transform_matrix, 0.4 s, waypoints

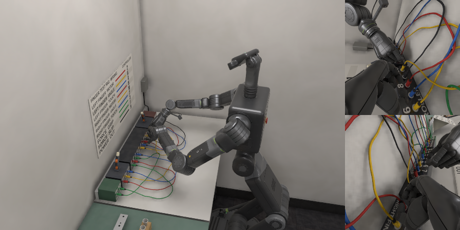R 625 -203 37, 62 -1 -78, -11 99 -10, 4, tips 18 33 107, 18 61 108, 6 44 74, -10 40 66, -21 39 60. L 586 -49 75, 62 4 -79, -11 99 -4, 4, tips 17 -33 106, 18 -61 108, 6 -44 74, -10 -40 66, -21 -39 60. Base. Camera -141 1465 1296, 30 -80 -53, -94 -34 -1
right matrix: -0.777 -0.109 0.620 0.625 -0.150 0.989 -0.013 -0.203 -0.611 -0.103 -0.785 0.037; gripper: 0.004; thumb: 0.018 0.033 0.107; index: 0.018 0.061 0.108; middle: 0.006 0.044 0.074; ring: -0.010 0.040 0.066; little: -0.021 0.039 0.060
left matrix: -0.779 -0.112 0.617 0.586 -0.113 0.993 0.036 -0.049 -0.617 -0.042 -0.786 0.075; gripper: 0.004; thumb: 0.017 -0.033 0.106; index: 0.018 -0.061 0.108; middle: 0.006 -0.044 0.074; ring: -0.010 -0.040 0.066; little: -0.021 -0.039 0.060
base: 0.000 0.000 0.000

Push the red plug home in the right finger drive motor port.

right matrix: -0.777 -0.110 0.620 0.626 -0.150 0.989 -0.013 -0.203 -0.611 -0.103 -0.785 0.033; index: 0.018 0.060 0.108; middle: 0.005 0.044 0.074; ring: -0.010 0.040 0.067
left matrix: -0.779 -0.112 0.617 0.586 -0.113 0.993 0.037 -0.049 -0.617 -0.041 -0.786 0.075; index: 0.018 -0.062 0.108; little: -0.021 -0.039 0.059
